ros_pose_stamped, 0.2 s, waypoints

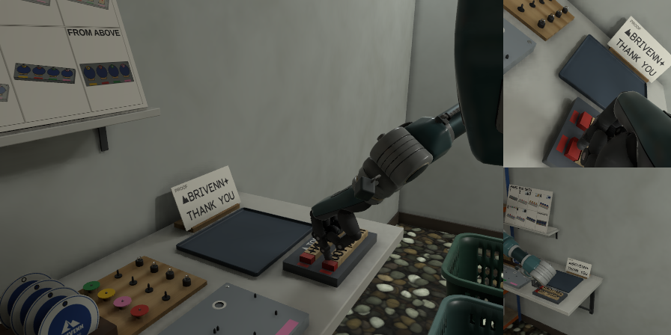R 303 -251 45, 1 0 -100, 100 -9 1, 0, tips 21 44 80, 17 50 125, 6 44 75, -10 40 66, -22 39 60. Base. Camera 87 390 412, 49 -83 -29, -87 -50 -3
pose: {position: {x: 0.3027, y: -0.2513, z: 0.0454}, orientation: {x: 0.738, y: 0.674, z: 0.001, w: 0.003}}
gripper: {position: 0.0000}
thumb: {thumb_x: 0.0206, thumb_y: 0.0441, thumb_z: 0.0802}
index: {index_x: 0.0169, index_y: 0.0499, index_z: 0.1249}
middle: {middle_x: 0.0058, middle_y: 0.0438, middle_z: 0.0747}
ring: {ring_x: -0.0101, ring_y: 0.0402, ring_z: 0.0663}
little: {little_x: -0.0223, little_y: 0.0388, little_z: 0.0596}
base: {forward: 0.0000, left: 0.0000, turn_left: 0.000}

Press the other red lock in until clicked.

pose: {position: {x: 0.3035, y: -0.2513, z: 0.0622}, orientation: {x: 0.738, y: 0.674, z: 0.001, w: 0.003}}
thumb: {thumb_x: 0.0205, thumb_y: 0.0442, thumb_z: 0.0803}
index: {index_x: 0.0169, index_y: 0.0479, index_z: 0.1249}
middle: {middle_x: 0.0058, middle_y: 0.0437, middle_z: 0.0746}
ring: {ring_x: -0.0101, ring_y: 0.0402, ring_z: 0.0662}
little: {little_x: -0.0221, little_y: 0.0385, little_z: 0.0592}
base: {forward: -0.0001, left: 0.0001, turn_left: 0.000}
